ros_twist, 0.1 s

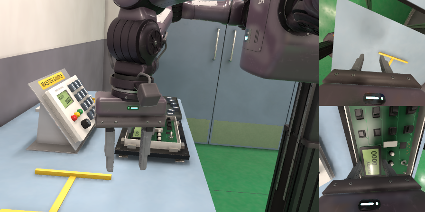R 436 -6 62, 1 0 -100, -100 0 -1, 63. L 445 383 150, 0 0 -100, 97 26 0, 46. Base. Camera 411 811 378, -3 -96 -27, -100 0 9

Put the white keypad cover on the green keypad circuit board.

right_twist: {linear: {x: -0.002, y: -0.002, z: 0.097}, angular: {x: 0.00, y: 0.00, z: 0.00}}
right_gripper: {position: 0.063}
left_twist: {linear: {x: 0.000, y: 0.000, z: 0.000}, angular: {x: 0.00, y: 0.00, z: 0.00}}
left_gripper: {position: 0.046}
cmd_vel: {linear: {x: 0.000, y: 0.000}, angular: {z: 0.00}}
